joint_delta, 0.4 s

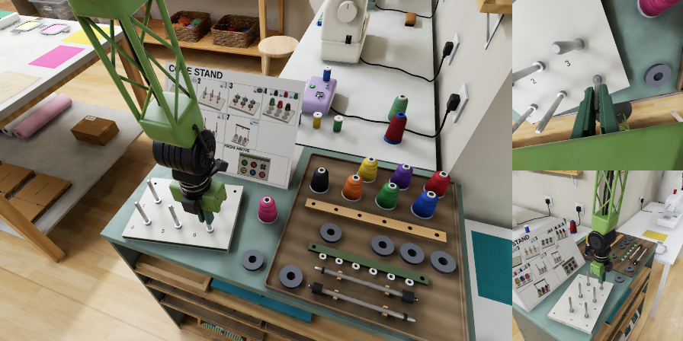R joints -12 53 120 1 8 -1, 729 143 65, 0 0 -100, 21 -98 0, 8. Torso joints 855. Camera 462 -209 683, 55 40 -73, 54 -84 -6

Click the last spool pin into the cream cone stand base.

R499500500469497531518
